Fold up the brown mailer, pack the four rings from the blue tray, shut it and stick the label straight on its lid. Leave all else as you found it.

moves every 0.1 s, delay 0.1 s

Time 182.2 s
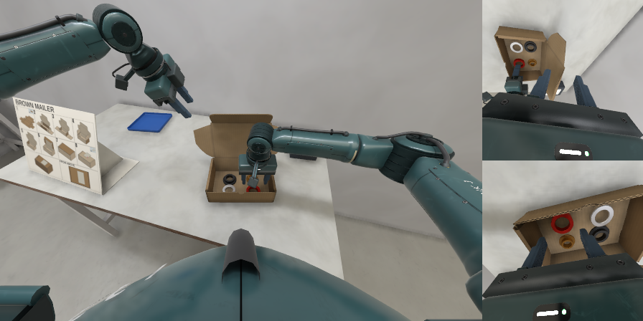C544 R516608339499599514400500495065e588548306 L463557365527592527499472596045e400522297 E500545

R520469511499482503500 L493522517476500502500
R524474513499478503500 L494519515480500502500
R529473516500475503494 L494515513483500501500
R535469520500469504500 L495512510487500501500
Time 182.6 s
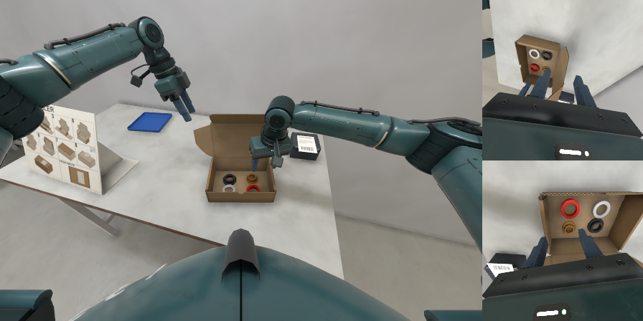C544 R523596343493599512404496472060e595543304 L461565371526597498500502600045e414524305 E500545

R542466524499464505493 L496507506492499501500
R545468526499461505500 L498503503
R543471529499461505500
R538475532500461505500 L499501501500500500500
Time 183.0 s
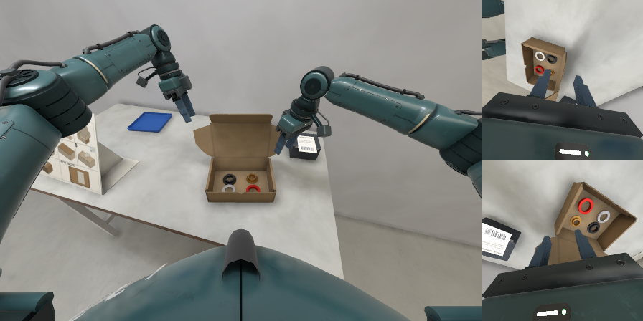C544 R539583352481598505428490431047e604538299 L459569374525596484500516599045e426525310 E500545

R527479534500462505500
R510482534500465504500
R494484532500469504500
R487487526500476502500
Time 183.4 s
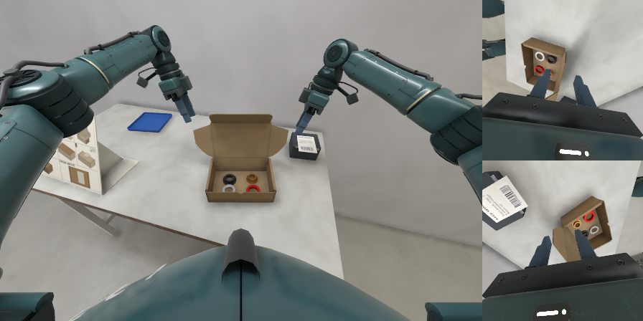C544 R550572367474596490479485403047e590533306 L459569374525596484500516599045e427525310 E500545

R486491519500483501500
R491495510501490500500
R496499504
hold
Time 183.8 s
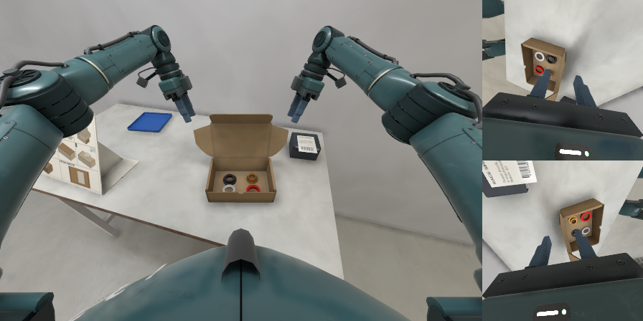C544 R546569374474595485500484401047e577530310 L459569374525596484500516599045e427525310 E500545

hold
L500500500
hold
hold
